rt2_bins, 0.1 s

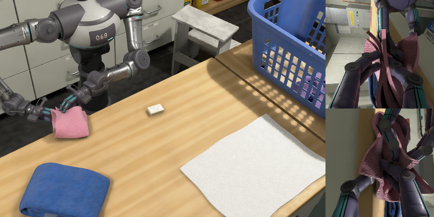R 270 -286 12, 79 60 -13, 10 8 99, 0, tips 0 -5 97, 8 3 98, -8 4 98. L 270 -263 44, 24 -96 -15, -4 14 -99, 4, tips 0 12 98, 8 -4 99, -8 -2 96. Camera 1234 -649 1076, -53 46 -71, 61 79 5

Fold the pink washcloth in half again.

0 128 128 128 128 128 128 255 128 128 128 128 128 128 128 128 128 129 128 128 128 128 128 255 128 128 128 128 128 128 128 128 128
